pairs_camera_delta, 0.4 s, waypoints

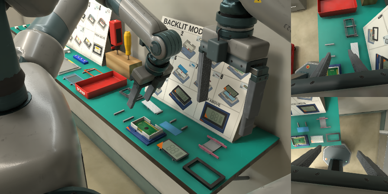R 161 29 581, 1 86 50, 43 45 -78, 128. L -22 12 943, -29 59 75, 76 -33 56, 62. Camera 550, -1 -86 -50

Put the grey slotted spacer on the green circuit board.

R: position x=+0 y=+0 z=+0 rotation rx=+0.1 ry=+0.0 rz=+0.0 | L: position x=-35 y=-60 z=+121 rotation rx=-1.6 ry=-0.2 rz=-2.1
